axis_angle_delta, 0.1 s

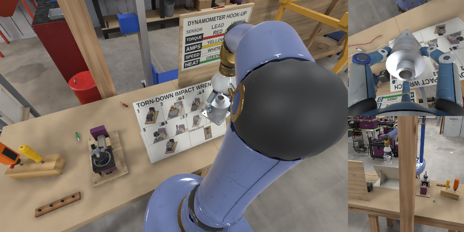R 335 -200 289, 0 -1 -100, 75 66 0, 68, tips 0 -42 146, 36 21 146, -36 22 146. Base. Camera 11 120 733, 59 -25 -77, -39 -92 0

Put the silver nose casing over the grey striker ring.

position: 0.7 6.9 0.1; rotation: 0.05 0.11 -0.99 4.0; gripper: 5.3; thumb: 0.0 2.8 -0.9; index: -3.4 -1.9 -1.5; middle: 3.4 -2.1 -1.5
base: 0.0 0.0 0.0
